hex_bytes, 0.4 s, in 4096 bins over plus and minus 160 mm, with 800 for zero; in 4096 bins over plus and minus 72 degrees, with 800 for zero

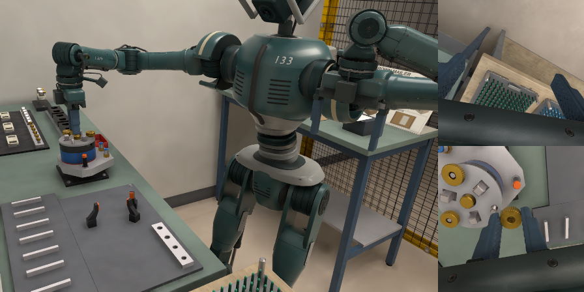R -395 364 966, 0 100 0, 56 0 -83, 26. L 264 234 668, 0 100 0, 77 0 -64, 110. Base. Camera 536, 2 38 93, 100 -6 0

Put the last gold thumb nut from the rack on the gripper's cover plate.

7EA6CD8D17F68016A4FF7800800800800800800000800800800
